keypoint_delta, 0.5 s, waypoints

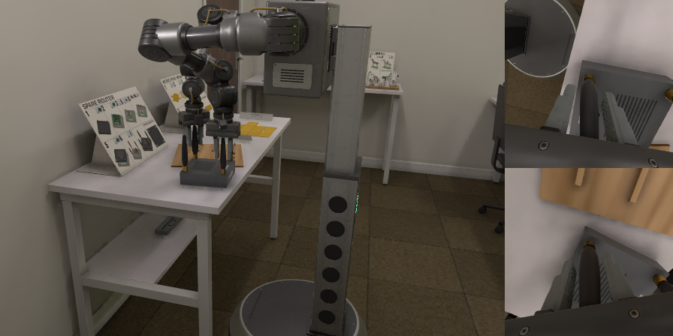R -208 477 1599, 0 100 0, 85 0 53, 34. L -90 478 1445, 0 100 0, -98 0 18, 34. Base. Camera 596, 1 34 94, 100 -2 0

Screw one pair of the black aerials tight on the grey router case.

R500500500536500508463500493 L500500500533500481466499519 B500500500
